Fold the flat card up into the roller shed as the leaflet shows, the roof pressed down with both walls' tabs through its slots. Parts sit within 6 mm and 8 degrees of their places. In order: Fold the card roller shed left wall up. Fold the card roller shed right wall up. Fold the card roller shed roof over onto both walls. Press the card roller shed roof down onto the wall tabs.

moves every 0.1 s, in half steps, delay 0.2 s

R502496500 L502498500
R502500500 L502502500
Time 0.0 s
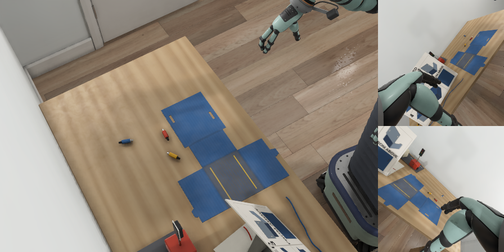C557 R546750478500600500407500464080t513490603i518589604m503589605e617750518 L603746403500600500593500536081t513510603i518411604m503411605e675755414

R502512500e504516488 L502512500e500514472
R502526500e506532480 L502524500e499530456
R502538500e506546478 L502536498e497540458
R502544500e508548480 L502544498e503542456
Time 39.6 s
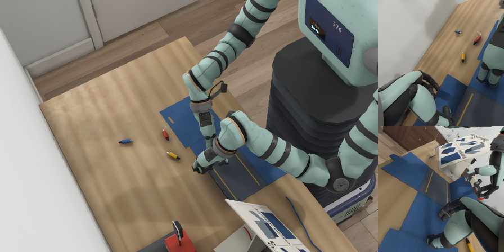C557 R495816443500600499515499401041t513512604i517566605m503566605e524791526 L497801411517599504595483526023t513485590i514437592m505463562e577782394

Rm501498500 L520498514
L520498514e510506500
Rm501497500 L522498514
Rt500504500i499497500m500497500 L524500516
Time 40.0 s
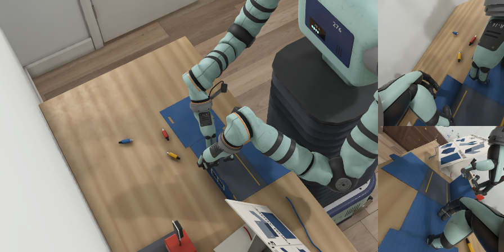C557 R495816443500600499515499401041t513512604i518566605m503567605e524791527 L501800414516599504595483526023t513485590i514436591m505463562e579784395

Rt501512499i499492499m500496499 L526504516
Rt501520497i499487498m500493499 L524508516
L522510514
Rt501514498i500493499m500498500 L522512512
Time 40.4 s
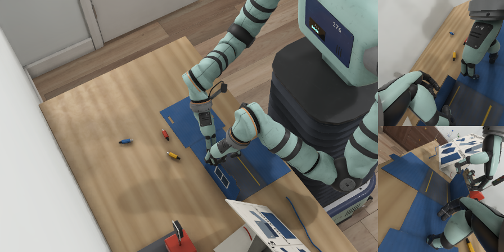C557 R495816443500600499515499401040t513513604i518566605m504565605e524791527 L506801417516599504595483526023t513485590i514436591m505463562e583786396

Rt500496501i500509502m500505501 L520514510
Rt499494501m500506501 L520516508i500500501
Rt499493501i500510501m500507501 L518514508
Rt499494501i500510501 L516512508
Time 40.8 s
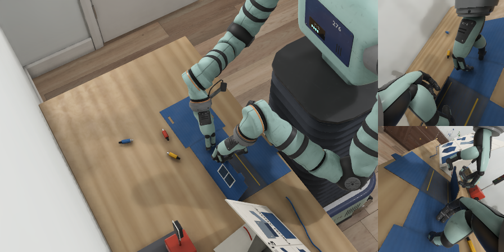C557 R494816444500600500515500401028t513517604i517557604m504561604e523791527 L511803421516599504595483526023t513485590i514436591m505463562e587788397

Ri501511501m500505501 L512512508i500501500
Rt499495501i501510501 L510510506
Ri501509501 L508508506
Rt499495500m499502501 Li500504501
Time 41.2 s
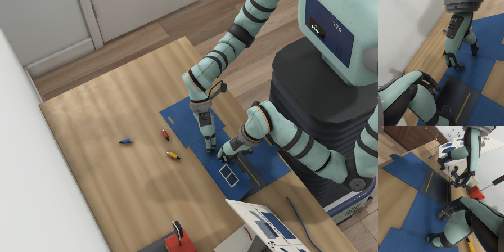C557 R495816443500600500515500401037t513514604i517563605m504566605e523791526 L514806422516599504595483526024t513485590i513435591m505463562e590789397

hold
Rt499494500 Li500505501
R500514504m500501501 L502508504502502496500i500506501
L500504502
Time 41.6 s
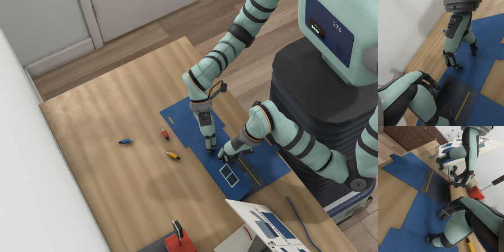C557 R495816443500600499515499401039t513514604i518565605m503567605e524791526 L515806422515599504595484526025t513485590i513433591m505463562e591790397

L496500500i500507501
L492498496500502496500
L488494494i500505501
Ri500506501 L486488492500502498500
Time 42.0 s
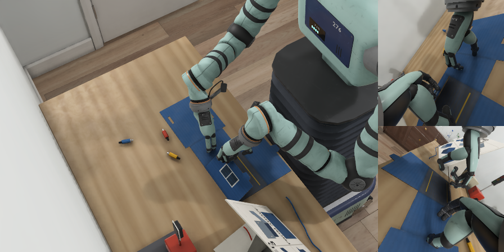C557 R495816443500600499515499401040t513514604i518566605m503567605e524791527 L514806422517598505595483526023t513485590i513437592m505463562e590789397

Rt498494501m500500502 L484486492
Rm500500501 L482488490i500499500
Rt499494501i499505500 L482488490i500498500
L482488490
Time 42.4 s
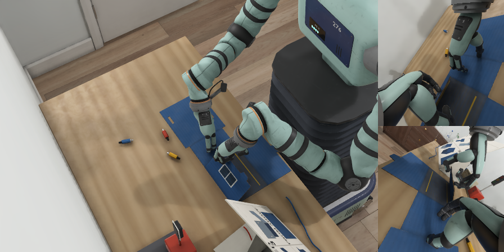C557 R495816443500600499515499401041t513513604i518566606m503567606e524791527 L511804420518598504595481524021t513485590i514441592m505463562e587788397

R500516504m500500501 L482488490i500498499
Ri500500499 L480490490i500498499
L480492490
Rt499495500i501497500 L480494490
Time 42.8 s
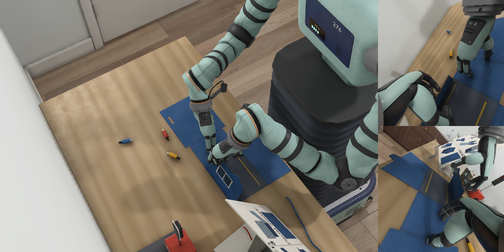C557 R495816443500600499515499401043t513512605i517570606m503566606e524791527 L507802417518598504595481524022t513485590i514438592m505463562e583786396

R500516506i500496500 L482496490i500499500
Rt499496499 L482498490
Ri500498500m500501500 L484498492
L486500494
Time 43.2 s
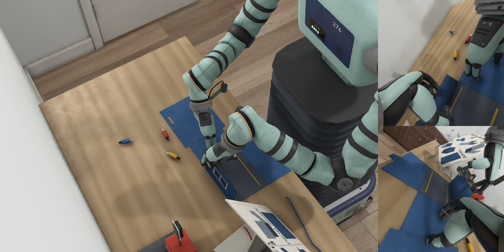C557 R495816443500600499515499401042t513512605i518567605m503565606e524791526 L502801415518598504595481524023t513485590i514437591m505463562e580784395

Rt499497500 L488500494
hold
Rt499498501
Ri501498500
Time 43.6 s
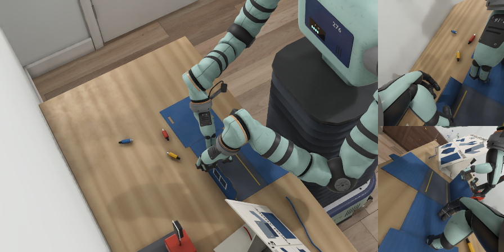C557 R495816443500600499515499401042t513512604i517567605m503566605e524791527 L500802413518598504595481524023t513485590i514436591m505463562e578783394

hold
L498496500
Rt499498500 L498482500500498502500
Ri500498500 L500470502
Rt499499500m500500501 L510464506500498502500
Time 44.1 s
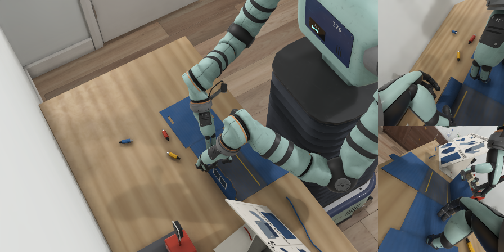C557 R495816443500600499514499401041t513512605i518566605m503566605e524791526 L499801413518598504595481524023t513485590i514436591m505463562e578783394

L520466508
L532476515498504504500e516506498
Ri500497500 L542486519498508510500
L550492523498512516500
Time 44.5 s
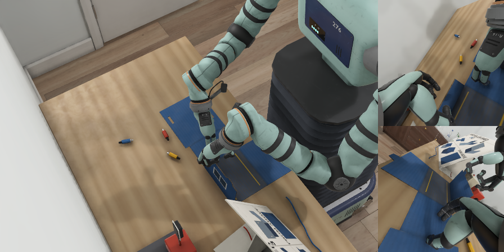C557 R495816443500600499515499401041t513512604i518566605m503566605e524791527 L502795414516599505595483526023t513485590i514436591m505463562e577783395

Rt499500500 L554496527496516518500
L554496529496516518500
Rt499500501 L553500533498514518500i499499500
Rt499501501 L555508535498514518500
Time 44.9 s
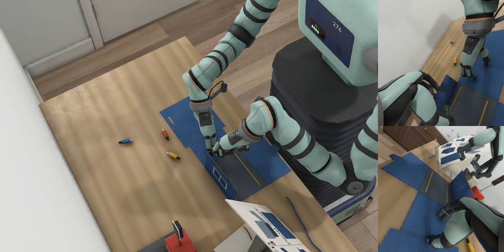C557 R495816443500600499515499401041t513512604i518566605m503566605e524791527 L512793418505600501598495518023t513485590i514436591m505463562e588787393

Ri500497500 L555512537500514516500t500502500i500498500
L555518539500512514500
L551522541500512514500t500502500i500498500
L547526541500512512500
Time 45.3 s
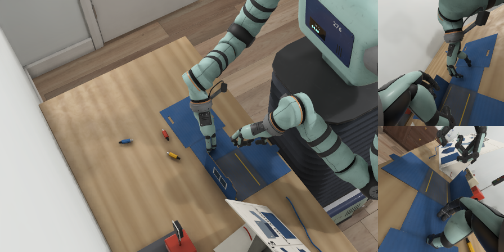C557 R495816443500600499515499401040t513512605i518564605m503566605e524791526 L524794426490600500599510507024t513486590i513435591m505463562e604789391

Rt499501500i499500501m501499501 L545528537502512512500t500501500
L537530533502510512500e556486483
Ri499501500 L530530529500510512500
L524532520502510510500
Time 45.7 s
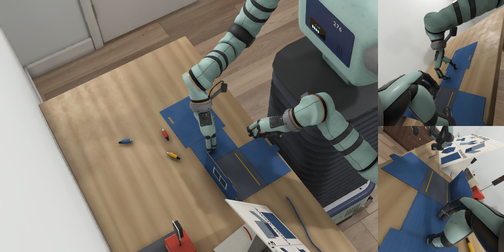C557 R495816443500600499515500401040t513512605i518564605m503566605e524791526 L535800434480598501598520498026t513488590i513434591m505463562e619789390

L520536516502508510500
Rt500501499i500502500m500499500 L514538512502508510500
L512540512502508508500
Ri501502500 L508538510502506506500
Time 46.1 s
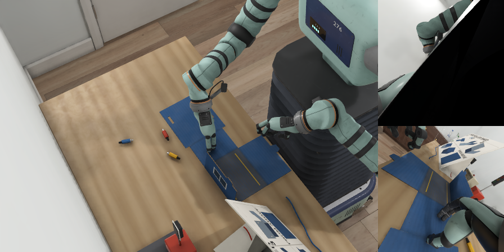C557 R495816443500600499515499401040t512513605i517564605m504566606e524791527 L540807439472596503595529492027t513488590i513433591m505463562e628786387

L506534506500506506500
Ri501503500 L502520502
hold
hold
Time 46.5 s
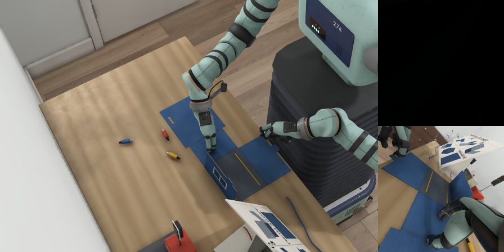C557 R495816443500600499515499401040t513512604i517565605m504566605e524791527 L542816441466594505593534487027t513488590i513433591m505463562e633784386

Rt500502501
hold
hold
hold
hold
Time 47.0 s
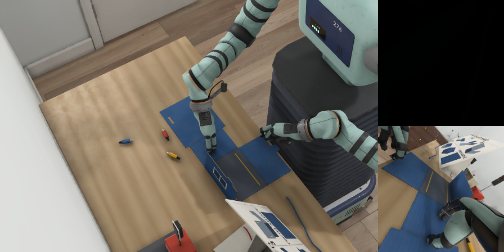C557 R495816443500600499515499401041t512513604i518566605m504566605e524791527 L542817441466594505593534486027t513488590i513433591m505463562e633784386

Rm500498501
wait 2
Ri500501501 L498500500
Rt500503501 L498504500
Rt500503500 L498508498
L496510498
L496508498
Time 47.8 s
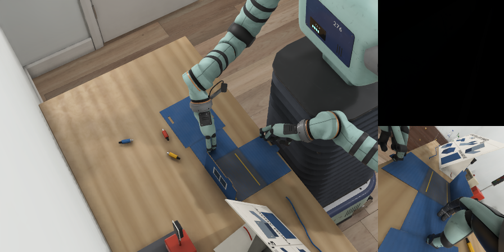C557 R495816443500600499515499401041t512513605i518566606m504566606e524791527 L542818441466594505593534486027t513488590i513433591m505463562e633784386

Ri500500499 L494506496e492498492
L492506494
Rm499498500 L492506494
Ri500499500 L492502494
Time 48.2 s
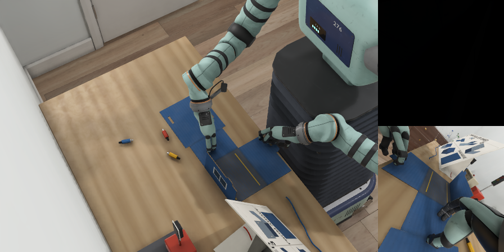C557 R495816443500600499515499401041t512513605i518567605m504566606e524791527 L541820440466594505593534486027t513488590i513433591m505463562e633784385

Rt501503500 L492496494
Rm500498500 L492492496
L494490500
L496488502
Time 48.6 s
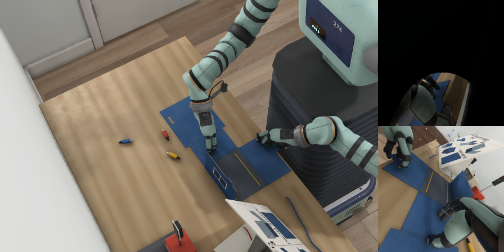C557 R495816443500600499515499401040t512513605i518566605m503566605e524791526 L540821439466594505593534486027t513488590i513433591m505463562e631783384

L496486500
L496488498
L496488498
L494488498
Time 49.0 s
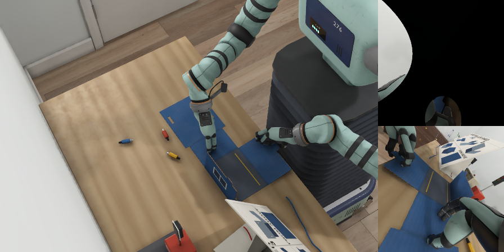C557 R495816443500600499515500401040t512512605i518566605m503566605e524791526 L539818439466594505593534486027t513488590i513433591m505463562e630783384

Rt502504500 L494488498
L494488498t499501500
Ri499499501 L494488498
L494488498
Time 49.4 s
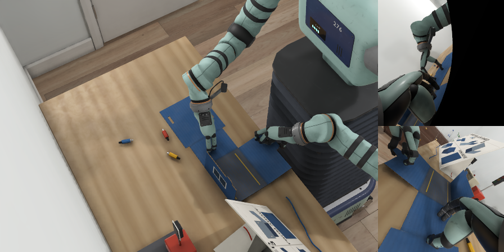C557 R495816443500600499515500401040t512513605i518566605m503566605e524791526 L538816438466594505593534486027t513488590i513433591m505463562e629783383

L496488498
L496488498
Rm500501500
Ri499499500 L498496500t500499500
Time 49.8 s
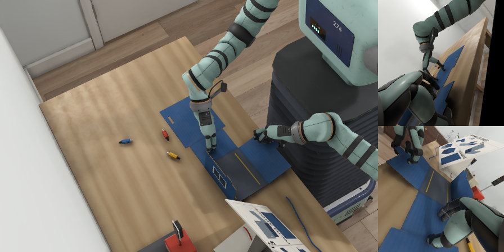C557 R495816443500600499515499401039t512513605i518566606m503564605e524791527 L537814438466594505593534486028t513489590i513433591m505463562e628783382

hold
Rm500501500
Ri499498499
L496492500
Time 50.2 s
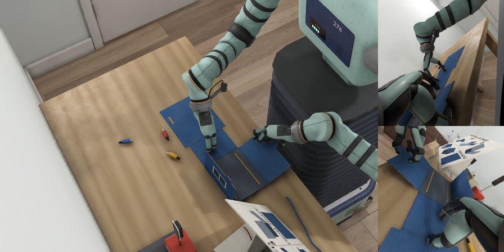C557 R495816443500600499515499401040t512513605i518566606m503565605e524791527 L537813437466594505593534486027t513489591i513433591m505463562e628783382

Rt503503499 L494484498502500498500
L490478496
Rt503503500 L488474496
Ri501499501m500501501 L486472496
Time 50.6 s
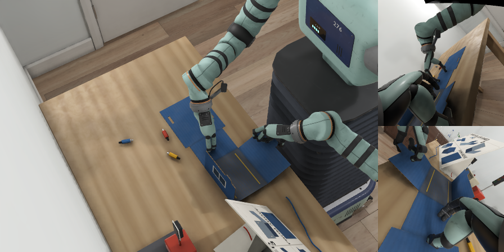C557 R495816443500600500515500401039t512513604i517565605m503565605e524791526 L536811437467594506593534487027t513488591i513433591m505463562e627783382

L486472494e476494486
L482472490
L480472488
L478472488
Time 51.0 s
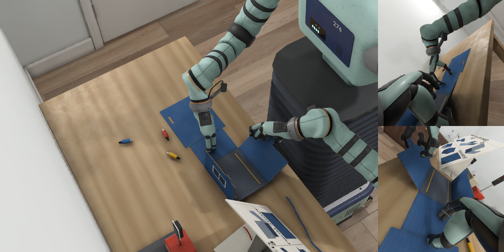C557 R495816443500600499515499401039t513513604i518565605m504565605e524791527 L533805436467594506593534487027t513488591i513433591m505463562e623782379

L476474486
L472474484
L470478483
L470480481
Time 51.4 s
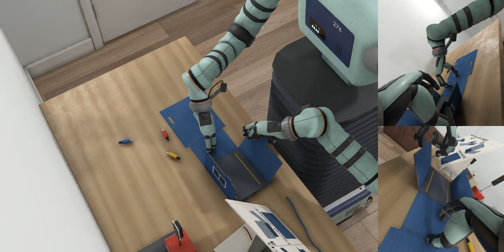C557 R495816443500600499515499401039t513513604i518565605m504565605e524791527 L528800433467594506593534487027t513488591i513433591m505463562e617780376

Rm500502501 L468484481
Rt502503501 L468488479
L468494479
Ri500499500 L468498481t499500500
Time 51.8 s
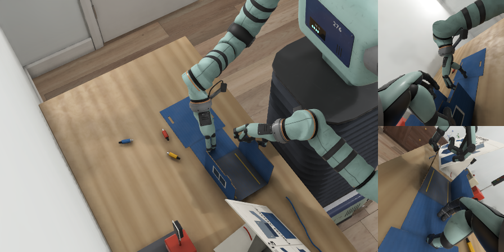C557 R495816443500600499515499401039t513513604i518565605m504565605e524791527 L521796428467594506593534487027t513488591i513433591m505463562e611778373

Ri500499500 L468498481
Rt501503500i501500500 L470502483
Ri501500500 L474506486
Ri500501500m499502501 L476508486e486490492
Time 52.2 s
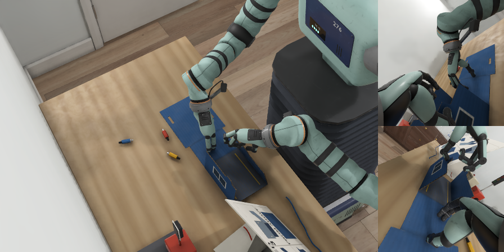C557 R495816443500600500515500401039t513513605i518565605m504565605e524791526 L515796425467594506593534487028t513489591i513433591m505463562e606776371

Ri499500500 L478510486
Rt501502500 L480508488
L484508490
L490506494
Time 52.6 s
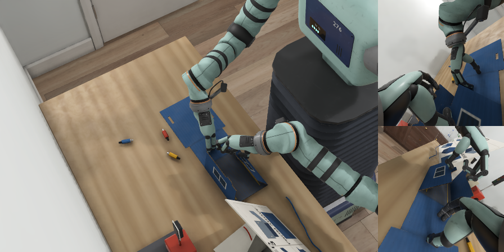C557 R495816443500600500515500401039t513514605i518565605m503565605e524791527 L509799421467594506593534487028t513489591i513433591m505463562e603774370

Lt501500500
Ri501500500
hold
Rm500503500
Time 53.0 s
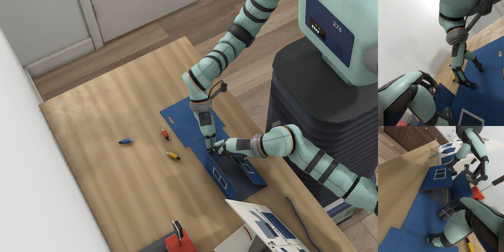C557 R495816443500600499515499401039t513513605i517565605m503565605e524791527 L507800420467594506593534487028t513489591i513433591m505463562e602773369

L496500500
L494502498
Rt501502499 L494502496498500502500
Rm500501501 L494502496t499499500
Rt501501500 L496502498
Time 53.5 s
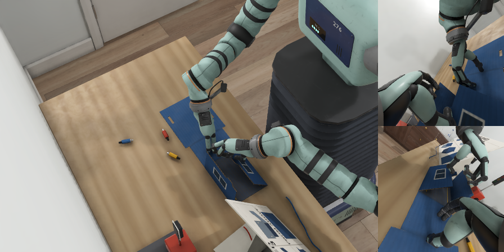C557 R495816443500600500515500401040t513514605i518566605m503567605e524791526 L507800419467594506593534487028t514489591i513433591m505463562e602773370

Ri499500500
Rt500502500
hold
Ri499501501 Lt499500500
